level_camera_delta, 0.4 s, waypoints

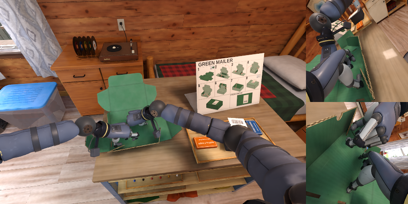R -96 620 430, -8 92 39, -98 -1 -18, 73, tips 15 -13 123, 15 106 123, 7 43 74, -10 40 66, -21 39 60. L -120 598 315, 12 99 5, -93 13 -33, 30, tips 16 -16 107, 16 -78 107, 6 -43 74, -10 -40 66, -22 -39 59. Base. Head -12 46. Camera 633, 0 72 70, 100 0 0

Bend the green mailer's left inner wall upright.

R504521498498499496486t507513503i507486504m500500499r500500500l500500500 L467488521500491499501t500500500m500500500r500499500l501500500 B500500500
